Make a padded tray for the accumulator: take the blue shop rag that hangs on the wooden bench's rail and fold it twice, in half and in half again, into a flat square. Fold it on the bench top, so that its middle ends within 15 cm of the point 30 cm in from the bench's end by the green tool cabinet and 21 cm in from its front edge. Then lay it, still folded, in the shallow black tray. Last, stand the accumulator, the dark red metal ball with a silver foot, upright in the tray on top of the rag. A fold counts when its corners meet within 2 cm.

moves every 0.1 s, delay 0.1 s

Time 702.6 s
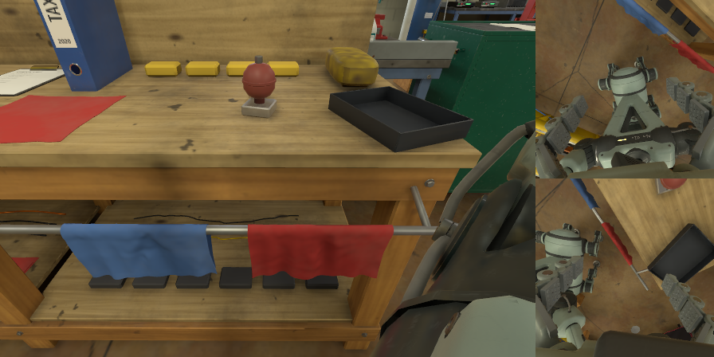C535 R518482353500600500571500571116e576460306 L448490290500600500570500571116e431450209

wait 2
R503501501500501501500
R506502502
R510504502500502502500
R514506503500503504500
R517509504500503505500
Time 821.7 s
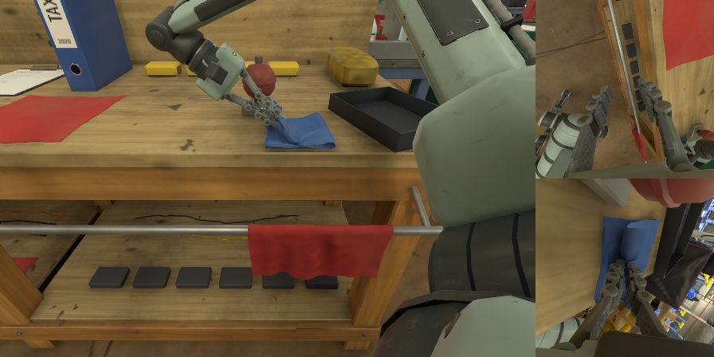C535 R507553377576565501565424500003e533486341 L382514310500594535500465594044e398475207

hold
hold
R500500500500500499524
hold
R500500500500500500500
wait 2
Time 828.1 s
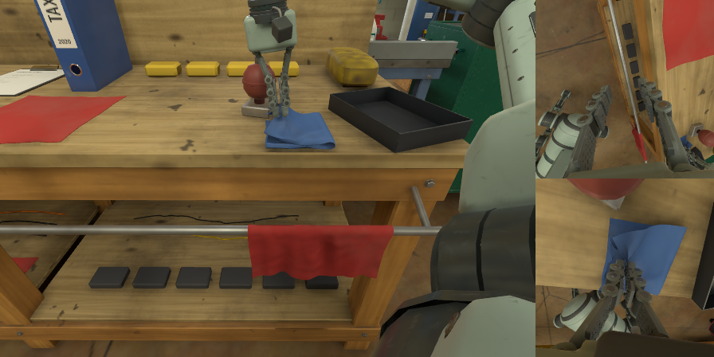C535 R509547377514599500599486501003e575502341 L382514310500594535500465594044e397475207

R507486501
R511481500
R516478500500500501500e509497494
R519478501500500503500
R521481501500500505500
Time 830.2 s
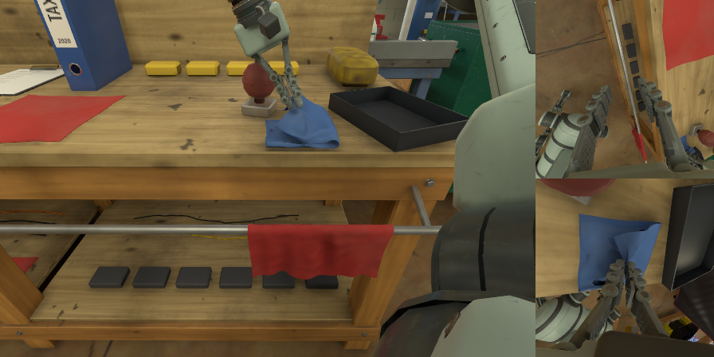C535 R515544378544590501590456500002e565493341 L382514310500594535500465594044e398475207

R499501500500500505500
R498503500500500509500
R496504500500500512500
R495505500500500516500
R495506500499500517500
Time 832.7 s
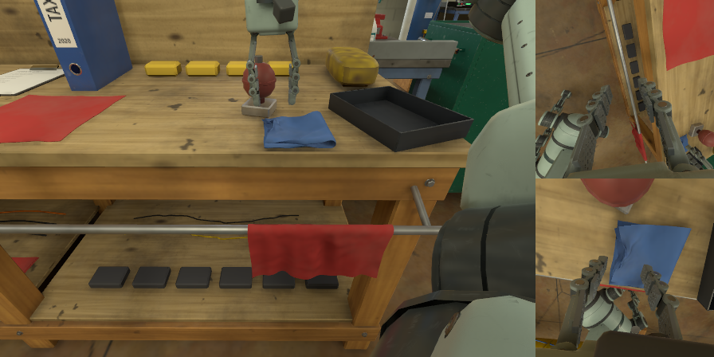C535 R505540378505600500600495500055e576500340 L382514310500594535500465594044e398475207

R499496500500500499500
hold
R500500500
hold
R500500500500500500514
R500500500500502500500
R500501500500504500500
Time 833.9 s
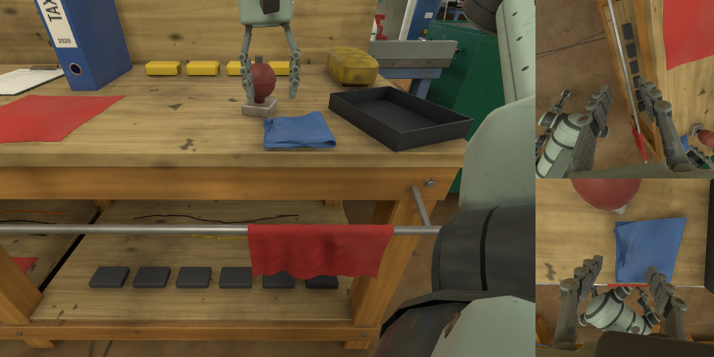C535 R504538378506600500598494482069e573498340 L382514310500594535500465594044e398475207

R499503500500518501500
R499503501501517500500
R498502500501517500500e500496499
R498502500501517501500
R498502500501518501500
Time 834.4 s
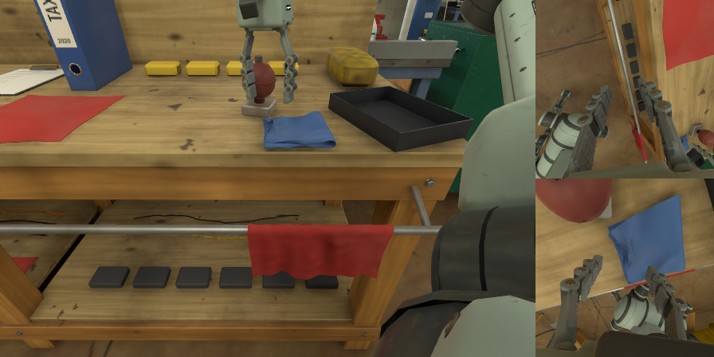C535 R503540378505600499587495450069e573498340 L382514310500594535500465594044e398475207

R498503501500518501500
R498502501500517501500
R499502500501517501500
R499502500501517501500
R498502500500518501500e500497499
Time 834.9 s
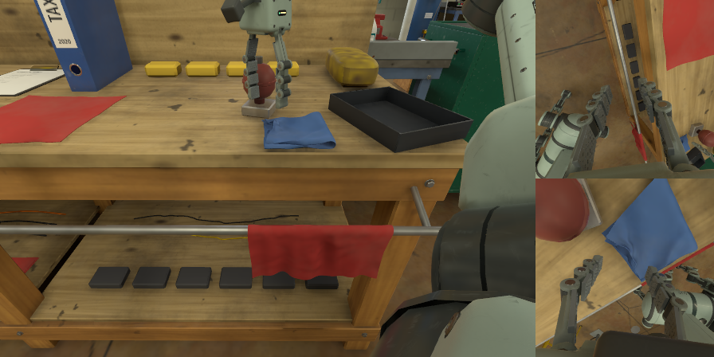C535 R502541378503600499568497426069e574499340 L382515310500594535500465594044e397475207

R498503501500518500500
R498502501501517500500
R499502501501517501500
R499502500501517501500
R498502500501517501500
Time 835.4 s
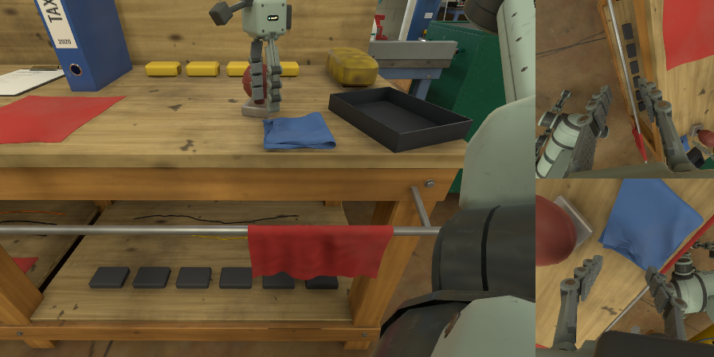C535 R501542378502600499539498408069e574499340 L382515310500594535500465594044e397475207

R498502500501516501500
R499502500500513501500
R499501500500509500500
R499501500500506500500e499495498
hold
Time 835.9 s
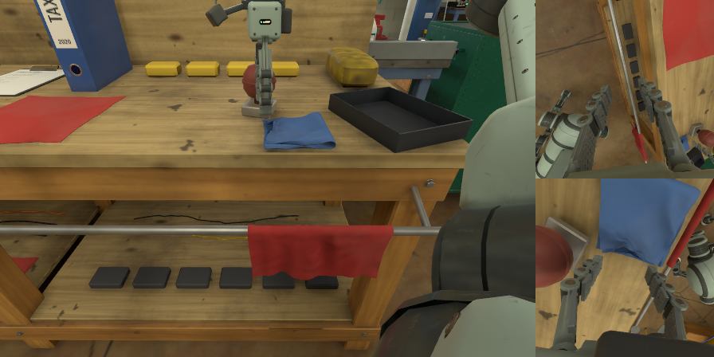C535 R500544379500600500510500400069e574499340 L382515310500594535500465594044e397475207

hold
hold
hold
R500504500500499500489
R501509501500498500500
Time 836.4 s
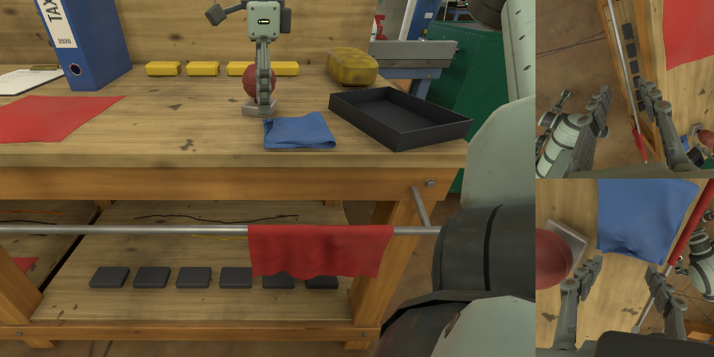C535 R500544379500600500508500400069e574498339 L382514310500594535500465594044e398475207

R501515501500497500500
R501519500500496500500e503512503
R501519500500496500500e503515504
R501517501500497500500
R500513500
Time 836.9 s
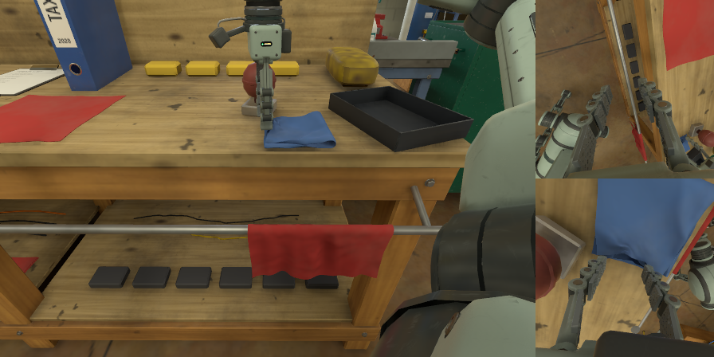C535 R501552379500600500514500401058e576503341 L382514310500594535500465594044e398475207

R500510500
R500506500
R500504500
hold
R500503500500500500505
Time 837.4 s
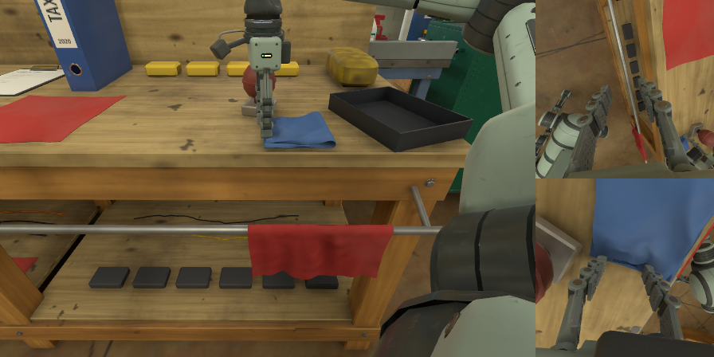C535 R501556379500600500514500401058e576505341 L382514310500594535500465594044e398475207

R500504501
R500504502500500500509
R500504503
R500503503499500500504
R500503503
R500503503
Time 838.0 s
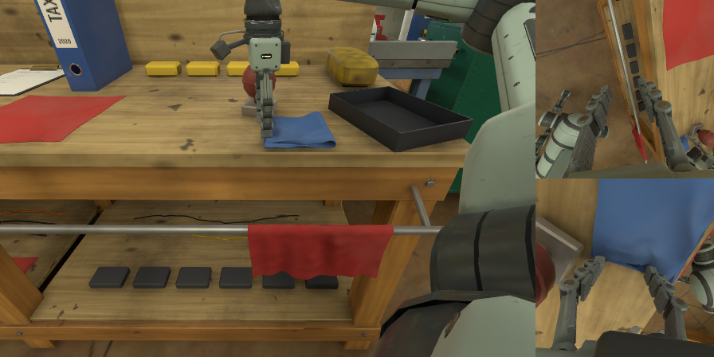C535 R501556380500600500515500401071e576504342 L382514310500594535500465594044e398475207

hold
hold
R500501500
R500499500
R500491501
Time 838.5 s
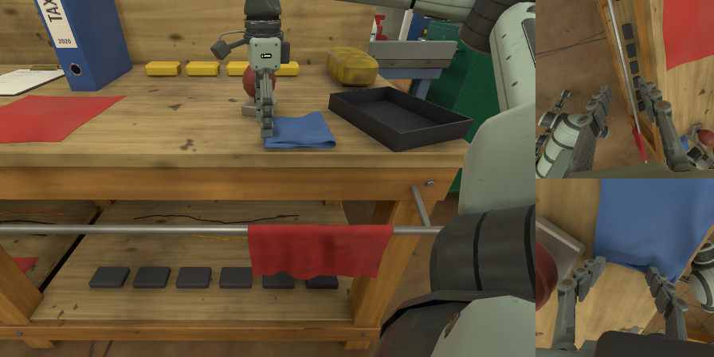C535 R501556380500600499515499401071e575504342 L382514310500594535500465594044e398475207

R500483501
R500476500
R500474500
R500480499
R500488499
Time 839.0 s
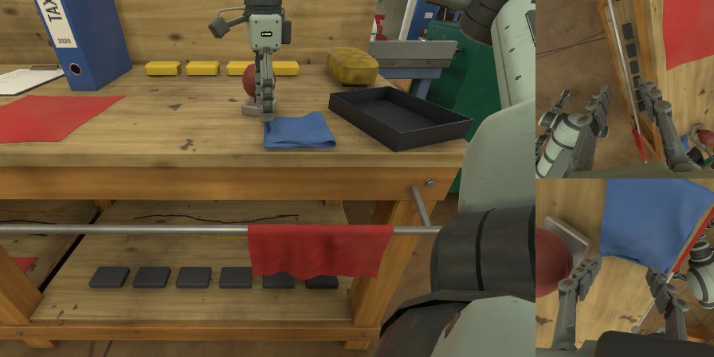C535 R501547381500600500515500401072e574502341 L382514310500594535500465594044e398475207

R500494500
hold
hold
hold
R500500500500498500480
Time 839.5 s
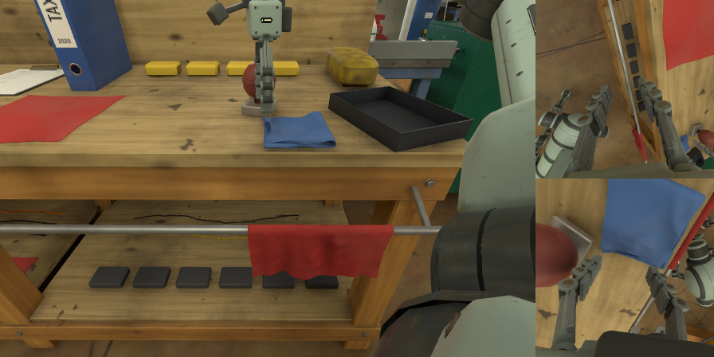C535 R501543380500600500515500401072e574501341 L382514310500594535500465594044e398475207

R500500500500496500500
R500501500500492500500
R501501499500489499500e500497499
R501501498500486499500
R501501498499483499500
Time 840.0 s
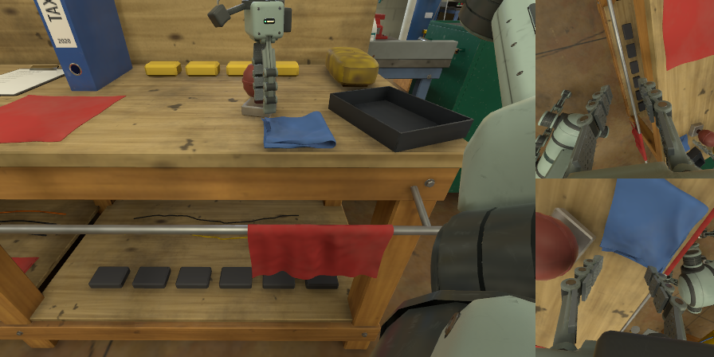C535 R501544380501600500528499404063e574500341 L382514310500594535500465594044e398475207

R502502499499483499500
R501501499499483499500
R501501498499483499500
R501501498499483499500
R501501498499483500500
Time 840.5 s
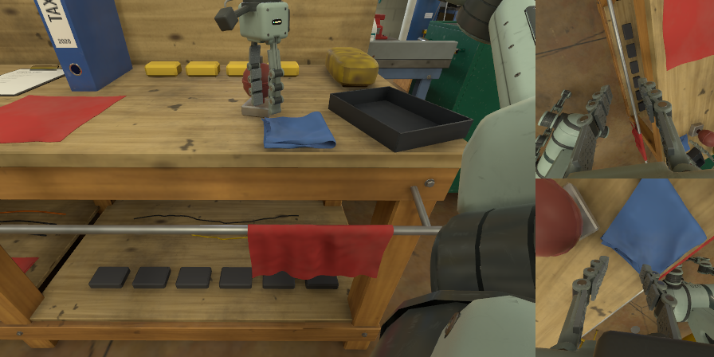C535 R502544379503600499558497419052e573501341 L382514310500594535500465594044e398475207

R501501498499483500500
R501501498500483499500e500498499
R501501499500483499500
R501501498499483499500
R501502498499483499500
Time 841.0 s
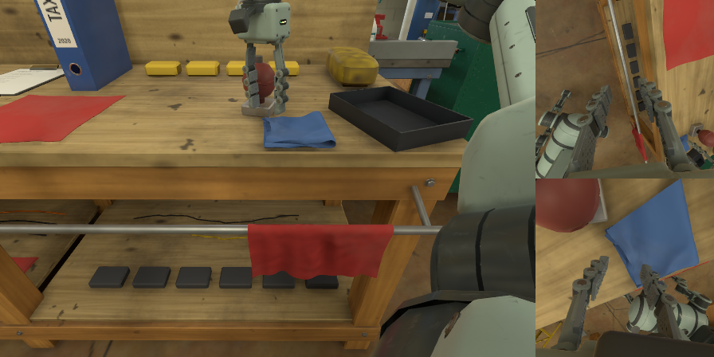C535 R502544378505600499581496442052e574501341 L382514310500594535500465594044e398475207

R501501498499483499500
R501501499499483499500
R501501499500483499500
R501501498500483499500
R501501498499483499500e501498499
